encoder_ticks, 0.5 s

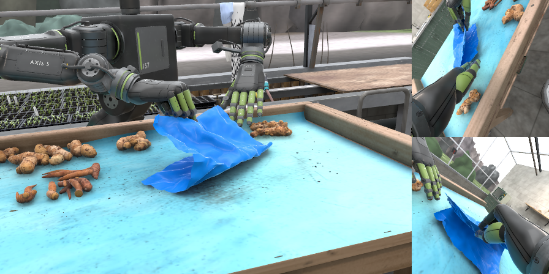R joints 83 98 -93 122 58 -17 29, 465 -376 974, 48 13 -87, 83 24 50, 0, tips 14 41 125, 16 52 126, 6 45 63, -10 43 56, -22 41 51. L joints 88 9 -86 82 90 -62 -5, 466 -111 934, -2 10 -99, -21 97 10, 29, tips 55 -104 74, 26 -142 99, 4 -154 102, -17 -143 100, -39 -123 85. Torso joints 376. Camera 843 -971 1181, -48 82 -31, 87 49 -5
2996,3167,994,3433,2713,1860,2380,0,14,41,125,16,52,126,6,45,63,-10,43,56,-22,41,51,3049,2154,1066,2987,3074,1345,1987,29,55,-104,74,26,-142,99,4,-154,102,-17,-143,100,-39,-123,85,376

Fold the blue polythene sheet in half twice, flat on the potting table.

3021,3119,1054,3397,2780,1778,2354,0,17,61,117,20,33,118,6,45,62,-11,43,56,-21,41,52,3050,2154,1066,2986,3074,1345,1987,29,55,-103,75,27,-141,100,4,-154,102,-18,-143,99,-39,-122,86,376
